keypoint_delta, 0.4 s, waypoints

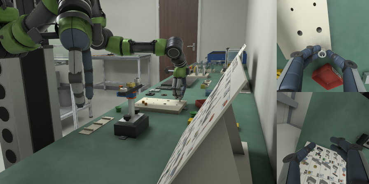R -113 101 423, 0 100 0, -12 0 99, 38, tips 0 -28 145, 12 27 147, -12 27 147. L 192 264 1041, -3 100 -4, 61 5 79, 15, tips 0 17 146, 12 -14 147, -12 -16 147. Base. Camera 313, -1 23 97, 100 3 0

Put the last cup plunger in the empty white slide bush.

R500500500t500500501i500500500m500500500 L501489500490499488509501511t500484492i500513494m500513494 B500500500
